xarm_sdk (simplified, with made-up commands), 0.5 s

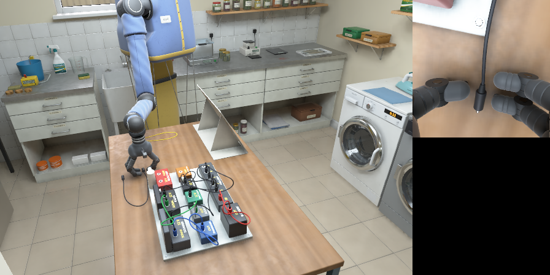R 710 -616 4, 0 0 -100, -27 -96 0, 26, tips 0 -25 159, 15 24 160, -15 24 160. Base. Camera 1839 -1127 871, -68 55 -50, 64 77 -3
arm.set_servo_cartesian([709.7, -615.5, 4.4, -180.0, 0.1, -15.7])
arm.set_gripper_position(146)
arm.move_thumb(0.0, -25.0, 158.6)
arm.move_index(15.2, 23.6, 160.1)
arm.move_middle(-15.2, 23.7, 159.8)
base.move(0.0, 0.0, 0.0)

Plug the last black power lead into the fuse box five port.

arm.set_servo_cartesian([708.9, -617.4, 1.2, -180.0, 0.1, -22.5])
arm.set_gripper_position(142)
arm.move_thumb(0.0, -24.9, 158.5)
arm.move_index(15.2, 23.8, 160.0)
arm.move_middle(-15.2, 23.6, 159.9)
